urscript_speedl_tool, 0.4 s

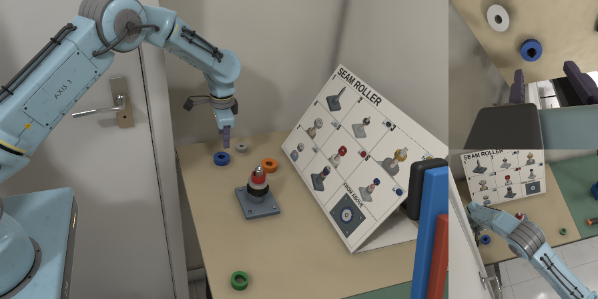R -6 571 860, 0 100 0, 19 0 -98, 60. Base. Camera 668, 0 60 80, 100 0 0

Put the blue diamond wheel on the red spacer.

speedl(in_tool([-0.005, -0.021, 0.087, 0.00, 0.00, 0.01]), a=5)
rq_move(43)
set_base([0.000, 0.000, 0.000])
